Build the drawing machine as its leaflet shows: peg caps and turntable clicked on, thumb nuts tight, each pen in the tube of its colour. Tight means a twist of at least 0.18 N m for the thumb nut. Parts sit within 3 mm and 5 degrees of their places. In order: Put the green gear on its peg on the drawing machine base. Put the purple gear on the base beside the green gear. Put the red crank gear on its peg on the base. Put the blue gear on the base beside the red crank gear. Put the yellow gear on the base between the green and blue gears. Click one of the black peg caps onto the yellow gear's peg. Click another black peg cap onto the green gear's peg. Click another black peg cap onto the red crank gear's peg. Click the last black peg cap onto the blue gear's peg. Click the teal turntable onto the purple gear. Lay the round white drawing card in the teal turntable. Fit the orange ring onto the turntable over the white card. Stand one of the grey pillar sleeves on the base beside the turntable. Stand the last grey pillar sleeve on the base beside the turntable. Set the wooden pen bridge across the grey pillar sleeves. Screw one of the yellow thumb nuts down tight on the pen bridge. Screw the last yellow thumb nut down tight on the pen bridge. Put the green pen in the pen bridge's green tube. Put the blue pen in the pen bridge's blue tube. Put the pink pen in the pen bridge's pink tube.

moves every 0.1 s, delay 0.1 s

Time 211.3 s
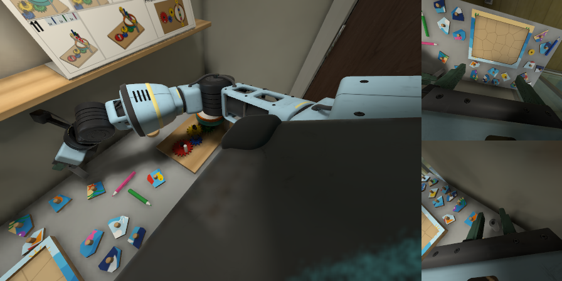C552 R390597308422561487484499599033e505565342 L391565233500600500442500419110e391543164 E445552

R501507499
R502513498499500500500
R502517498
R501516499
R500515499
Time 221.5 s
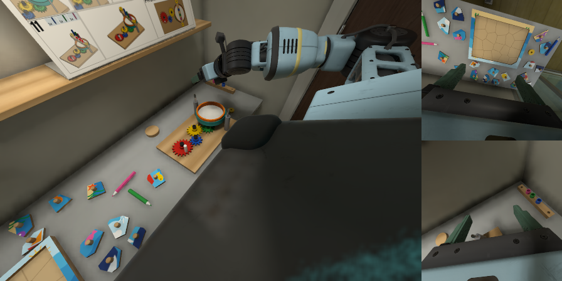C552 R495583399457561566585503553092e593541344 L391565233500600500442500419110e391543164 E445552

R509517524496512496500
R512519526496512496500
R516519528497513497500
R524519530499515498500
R530519531500517498500e495503503
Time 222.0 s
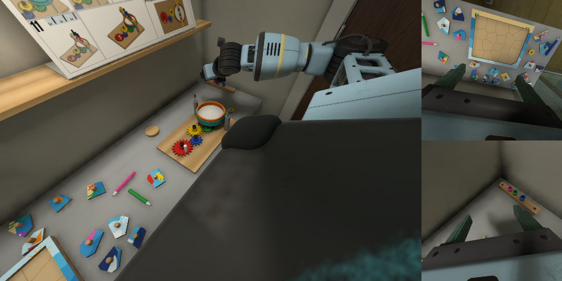C552 R502592413475567570595501533092e588546348 L391565233500600500442500419110e391543164 E445552

R528516529500518498500e491503505
R520512526499517499500
R515512521497515495500
R512512517495512491500
R508512512494511489500
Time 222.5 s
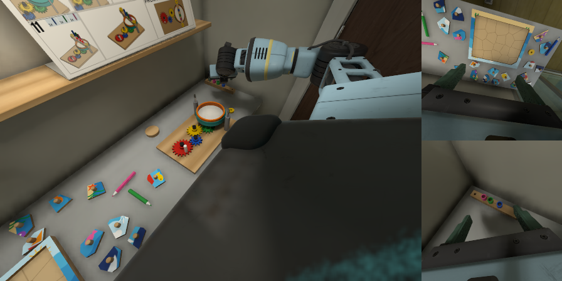C552 R513600426501571570600494504092e580550351 L391565233500600500442500419110e391543164 E445552

R505512510493511489500
R503512507493510489500
R501511505493510489500
R500508502494511489500
R500506500495513492500
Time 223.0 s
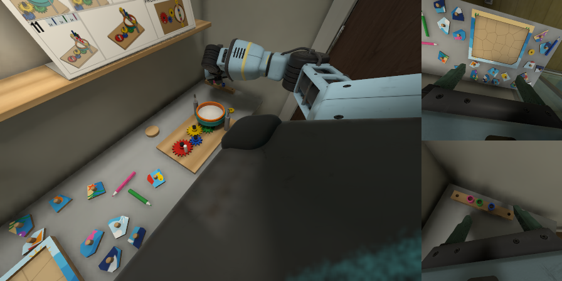C552 R515606430532577556595472484092e562557355 L391565233500600500442500419110e391543164 E445552

R500503500503521505500
R500501500513531518500
R501500500518536524500
R500500500518537525500e500502499
R499500500518537526500
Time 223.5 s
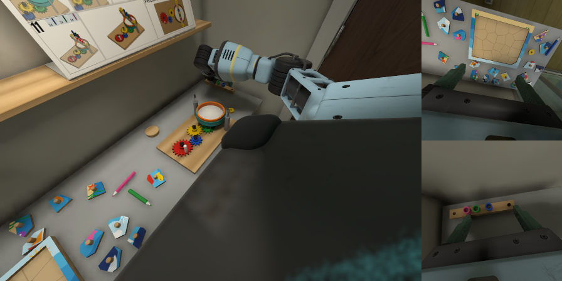C552 R515607430537577553570514430092e557559355 L391565233500600500442500419110e391543164 E445552

R499500500518537526500
R500501499518537525500
R501500500518537525500
R500500500518537525500
R500500500518536525500
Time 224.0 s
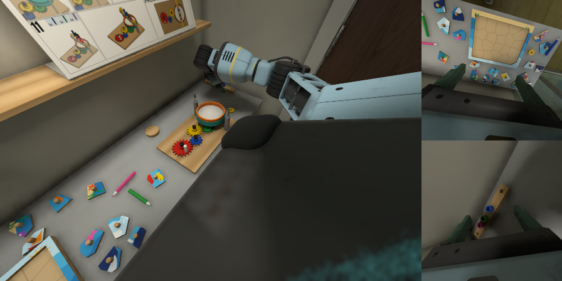C552 R515607430537577553494558419092e556563355 L391565233500600500442500419110e391543164 E445552

R500500500518536525500
R500500500518537525500
R500501500518537525500e498505499
R500501500518537525500
R500500500518537525500
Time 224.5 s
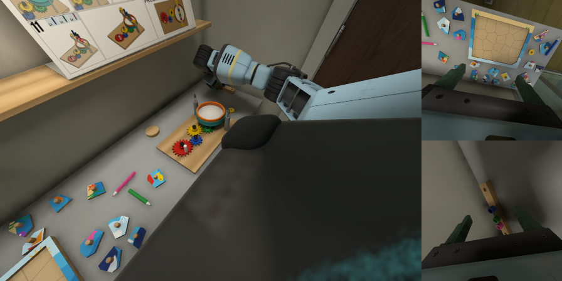C552 R515607430537577552423557471092e556566354 L391565233500600500442500419110e391543164 E445552

R500500500518537525500
R500500500518537525500
R500500501517535524500
R498500507513527519500
R496499514509518513500
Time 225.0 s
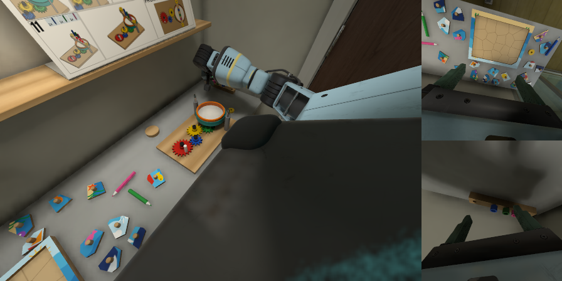C552 R515607432537577552409520536092e553571352 L391565233500600500442500419110e391543164 E445552

R494499519508515510500
R494498520507514509500
R494498517506512508500
R495498514506511508500
R497499508504507505500
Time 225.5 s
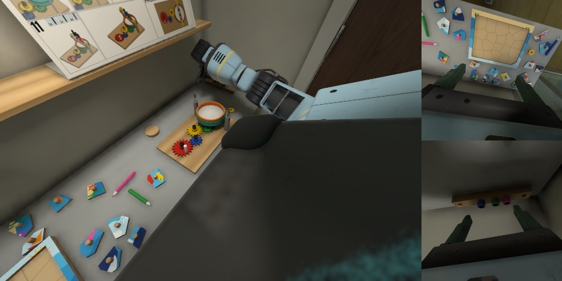C552 R512606441537577552419500558092e541569353 L391565233500600500442500419110e391543164 E445552

hold
R500500500
hold
R500501500
R500505501501499500500
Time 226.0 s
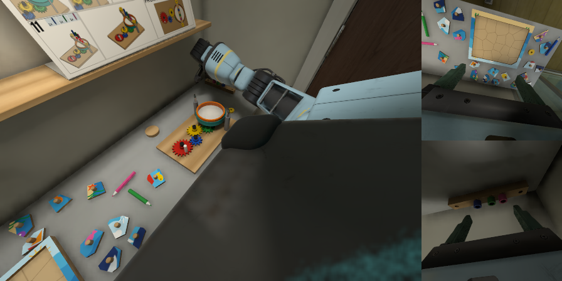C552 R512606441537577552419499558092e540569353 L391565233500600500442500419110e391543164 E445552

R501511501
R501513501
R500514500
R500512500
R501509500500499500500
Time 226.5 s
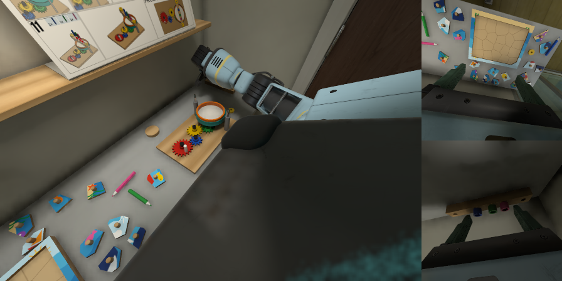C552 R512613441537577553418499558092e540572352 L391565233500600500442500419110e391543164 E445552

Re503499501
R500501500
hold
hold
R500500500500500500460
R500500500500500500460
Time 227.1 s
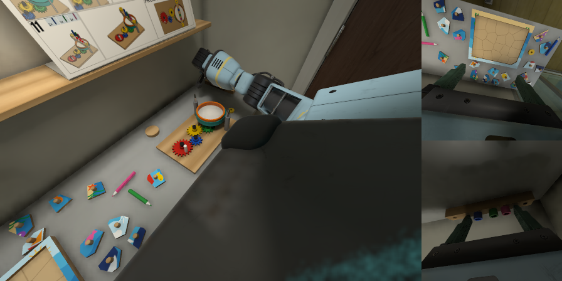C552 R512614441536577553418499557092e541571352 L391565233500600500442500419110e391543164 E445552

R500500500500500500460
R500500500500500500460
R500500500500500500490
R500500500500500500490
R500500500500500500490
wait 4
R500496500
R500491500
R499486498500496500500
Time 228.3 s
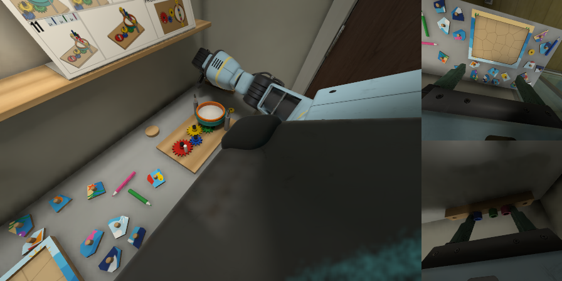C552 R512612441536577553418499557078e541571352 L391565233500600500442500419110e391543164 E445552

R499484495500492500500
R499486491500487500500
R499490489499483500500
R498492488499481500500
R498493488500481500500
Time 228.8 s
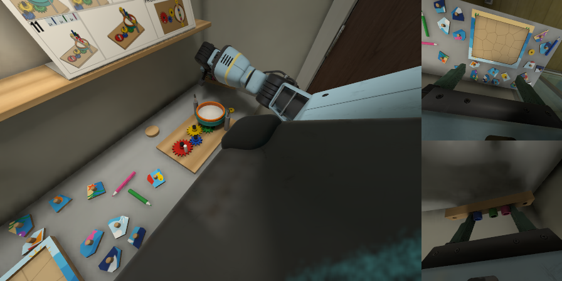C552 R511605436521576561406499534078e557571352 L391565233500600500442500419110e391543164 E445552

R498493487500481500500
R498493487499481500500e532487498
R498493487499481501500e531484498
R498493487499481501500e529483497
R498493487500482500500e527482496
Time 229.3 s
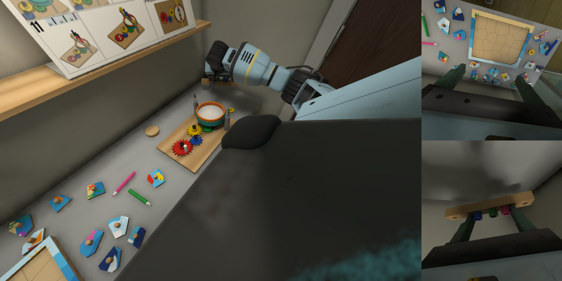C552 R510601429498577564400499499078e574564350 L391565233500600500442500419110e391543164 E445552

R498492487500482500500
R498493486499481500500
R498492486499481500500
R498492486500481500500
R498492486500481500500
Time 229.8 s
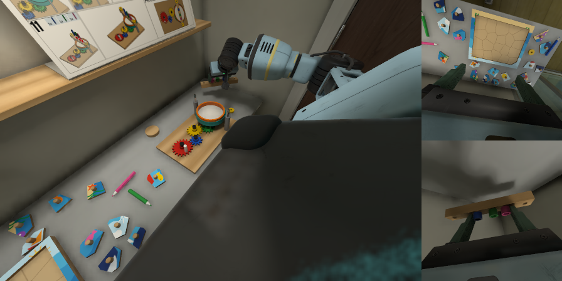C552 R509597421477576560407500464078e587551348 L391565233500600500442500419110e391543164 E445552

R499492486500481501500
R499492486500481501500
R498492485500481500500
R498492484499482500500
R499492484499482500500
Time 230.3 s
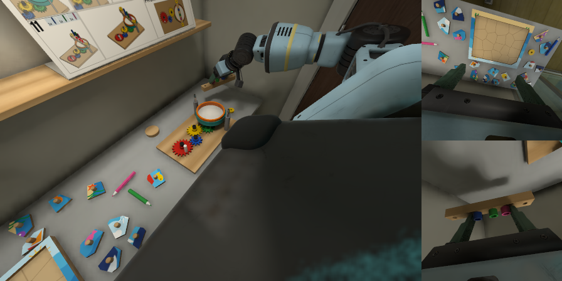C552 R508593414458576550423500436078e593535344 L391565233500600500442500419110e391543164 E445552

R499492485500481500500
R499493484500481500500
R499493484500481500500
R498492484500481500500
R498492484500481500500
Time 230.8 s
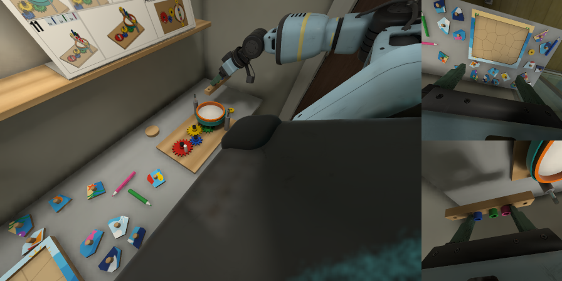C552 R507589405444576532450500413078e596528341 L391565233500600500442500419110e391543164 E445552

R497494483500480500500
R496495482500480500500
R495495482500481500500
R495495483500481500500
R496495483500481500500
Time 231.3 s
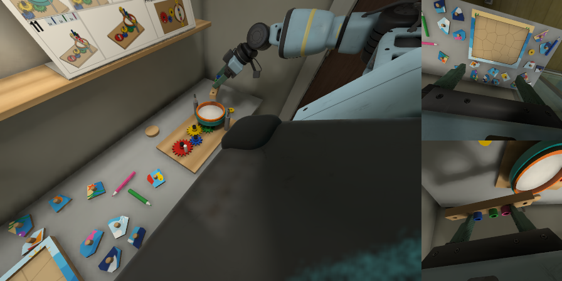C552 R505586396436576511484500401078e597530341 L391565233500600500442500419110e391543164 E445552

R496495482500481500500
R496495483500481500500
R496495483499481500500
R496495483499481500500
R496495482500481500500
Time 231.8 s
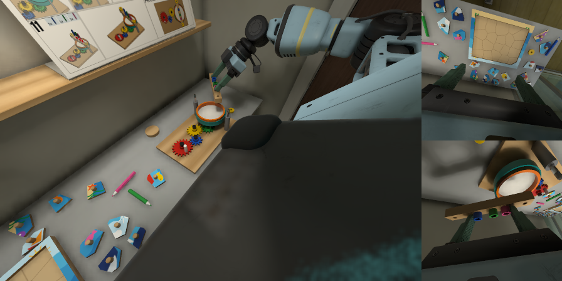C552 R503583386437576487520500402078e595536343 L391565233500600500442500419110e391543164 E445552

R497495482500481501500
R497495483500482500500
R497495484500482500500
R497496483500481500500
R498495483500481500500
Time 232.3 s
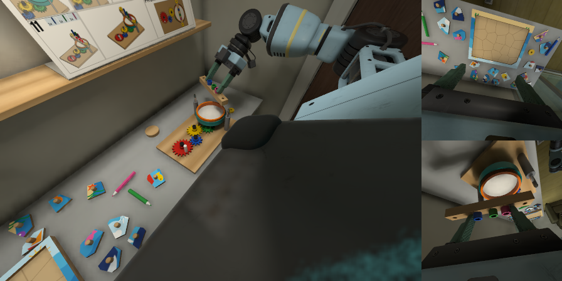C552 R501580376446576464556501417078e590543346 L391565233500600500442500419110e391543164 E445552

R498495483500481500500
R498495483499482500500
R498497485499483500500
R498500488500486500500
R499504492500490500500
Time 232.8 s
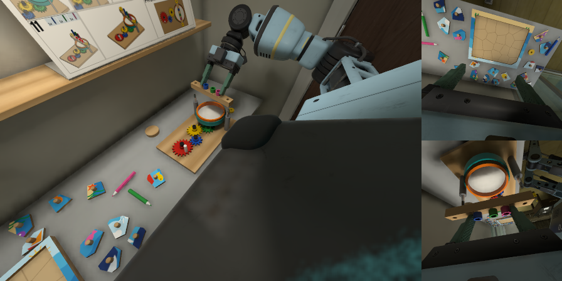C552 R500579368460576449580501440078e582551350 L391565233500600500442500419110e391543164 E445552

R500504495
hold
hold
hold
hold
R502501501501500500500
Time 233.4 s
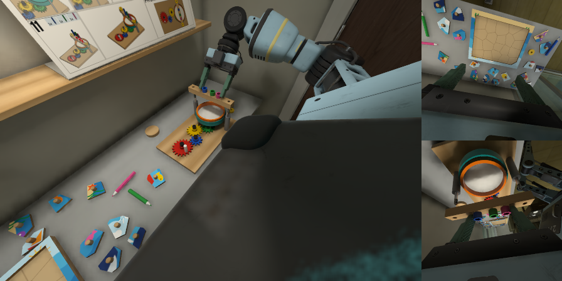C552 R500580366463576447582501443078e581552350 L391565233500600500442500419110e391543164 E445552

R503502501
R502502500501500500500
R500503500
R500504500
R500505500
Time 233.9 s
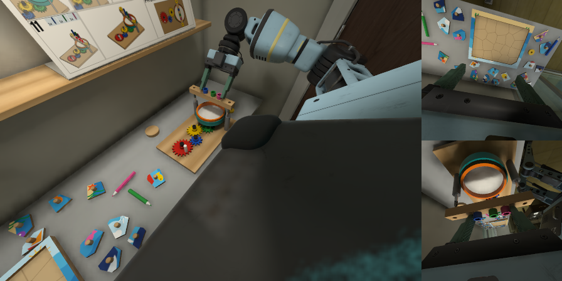C552 R501581367463577448582501443078e582551350 L391565233500600500442500419110e391543164 E445552

R500505500
R500505500
R500505500
R500505501
R500505500
